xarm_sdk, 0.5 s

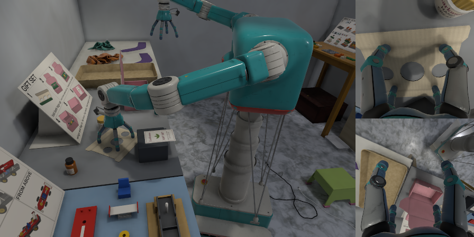R 497 -300 1077, 0 0 -100, 0 100 0, 126, tips 0 -73 123, 72 0 123, 0 72 123, -72 0 123. L 567 279 772, 0 0 -100, 46 -89 0, 123, tips 0 68 123, 67 0 123, 0 -69 123, -68 0 123. Base. Camera 189 986 1365, 14 -83 -54, -98 -18 3
right.set_servo_cartesian([497.3, -300.3, 1076.9, -180.0, 0.2, -180.0])
right.set_gripper_position(850)
right.move_thumb(0.0, -72.5, 123.2)
right.move_index(72.4, 0.0, 123.3)
right.move_middle(0.0, 72.4, 123.3)
right.move_ring(-72.4, 0.0, 123.3)
left.set_servo_cartesian([567.1, 279.2, 772.4, -179.9, -0.1, 27.6])
left.set_gripper_position(830)
left.move_thumb(0.0, 68.0, 123.0)
left.move_index(67.5, 0.0, 122.6)
left.move_middle(0.0, -68.5, 123.0)
left.move_ring(-67.8, 0.0, 122.8)
base.move(0.0, 0.0, 0.0)

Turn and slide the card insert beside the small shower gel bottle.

right.set_servo_cartesian([497.6, -300.3, 1076.8, -180.0, 0.2, -180.0])
left.set_servo_cartesian([553.6, 234.9, 768.4, -180.0, 0.0, 22.3])
left.set_gripper_position(803)
left.move_thumb(0.0, 67.1, 123.9)
left.move_index(67.0, 0.0, 123.1)
left.move_middle(0.0, -65.4, 124.0)
left.move_ring(-67.8, 0.0, 123.4)
